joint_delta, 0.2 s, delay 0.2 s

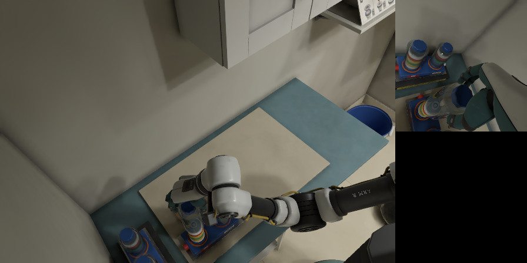R joints 44 11 97 -2 -105 15, 566 -330 1152, 0 0 -100, 93 -37 0, 60, tips 15 9 125, 24 85 126, 7 84 125, -10 43 56, -22 42 51. Torso joints 446. Base. Camera 524 27 1965, -4 -60 -80, -97 21 -12

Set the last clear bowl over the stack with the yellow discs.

R478512496527529493485t501518498i500491499m500491499r500500500l501500500 B500500500
